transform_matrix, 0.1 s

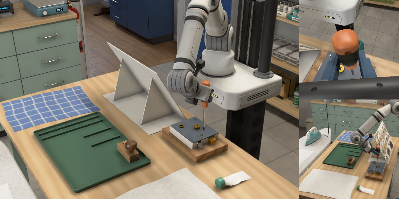R 377 295 226, -72 -32 -61, -40 92 -1, 32. Base. Camera 1240 1314 933, -46 -75 -47, -84 54 -2
matrix: -0.565 -0.400 -0.722 0.377 -0.236 0.916 -0.323 0.295 0.791 -0.013 -0.612 0.226; gripper: 0.032
base: 0.000 0.000 0.000

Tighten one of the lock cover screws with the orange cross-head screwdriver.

matrix: -0.566 -0.400 -0.721 0.377 -0.235 0.916 -0.324 0.295 0.790 -0.014 -0.613 0.226; gripper: 0.001
